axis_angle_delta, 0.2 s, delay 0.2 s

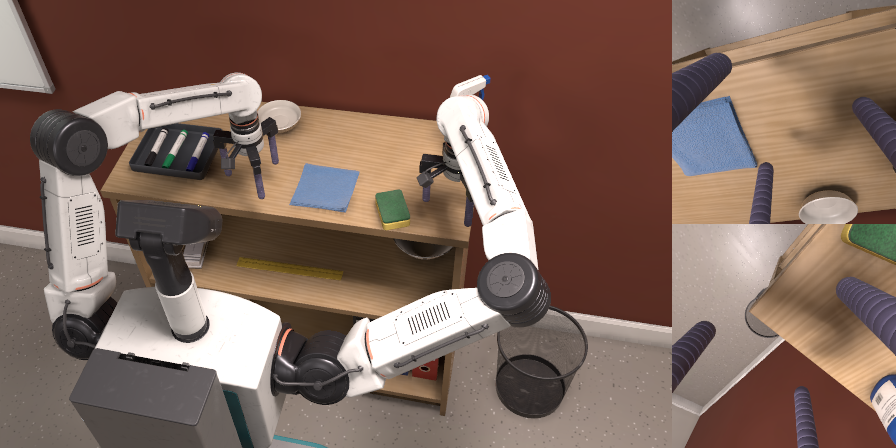R 551 -422 475, 0 -1 -100, 0 100 -1, 116. L 559 51 466, 0 0 -100, 0 100 0, 116. Camera -610 -492 1731, 63 19 -75, 23 -97 -6

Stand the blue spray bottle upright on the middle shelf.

right position: 0.8 -0.1 -0.5; rotation: -0.94 -0.26 -0.22 3.9
left position: 0.0 0.0 0.0; rotation: -0.69 -0.73 -0.01 0.1
